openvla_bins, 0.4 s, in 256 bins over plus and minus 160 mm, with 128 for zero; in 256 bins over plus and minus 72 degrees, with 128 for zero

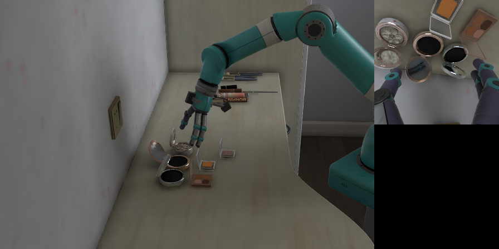R 5 25 1340, -34 90 28, 31 39 -87, 100, tips 0 -58 122, 10 57 124, -10 57 124. Camera 750, -4 -89 -46

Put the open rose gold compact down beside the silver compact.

158 106 109 128 128 128 255 128 127 128 128 129 128 128 129 127
